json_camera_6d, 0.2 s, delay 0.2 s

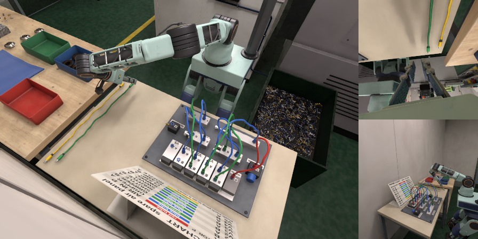R -234 -187 971, 32 -1 95, -91 -29 30, 22. Base. Camera 1651, 4 -57 -82
{"arm": {"position": [-0.234, -0.187, 0.971], "rotation": [-0.274, 0.957, 0.100, -0.907, -0.291, 0.303], "gripper": 0.022}, "base": [0.000, 0.000, 0.000]}

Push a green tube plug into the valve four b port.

{"arm": {"position": [-0.260, -0.195, 1.019], "rotation": [-0.379, 0.899, 0.218, -0.861, -0.429, 0.274], "gripper": 0.022}, "base": [0.000, 0.000, 0.000]}
